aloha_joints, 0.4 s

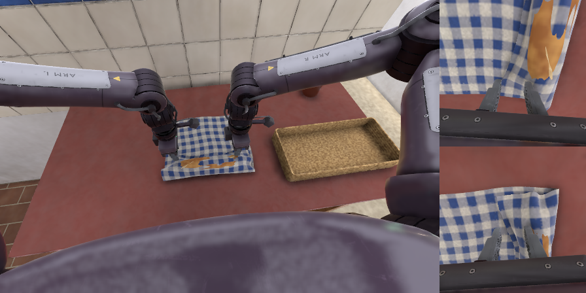R joints 106 28 -120 109 -65 5 78, 431 -108 58, 0 0 -100, -100 -1 0, 36. L joints 106 28 -121 108 -64 7 78, 438 113 56, 0 0 -100, -100 -1 0, 36. Torso joints 738. Base. Camera 124 -9 593, 51 -6 -86, -13 -99 0
[1.852, 0.490, -2.115, 1.877, -1.113, 0.115, 1.358, 0.33, 1.842, 0.494, -2.090, 1.906, -1.130, 0.092, 1.358, 0.33, 0.738, 0.000, 0.000, 0.000]

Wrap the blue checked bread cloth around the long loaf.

[1.866, 0.463, -2.110, 1.781, -1.124, 0.170, 1.297, 0.33, 1.853, 0.466, -2.081, 1.799, -1.147, 0.153, 1.289, 0.33, 0.739, 0.000, 0.000, 0.000]
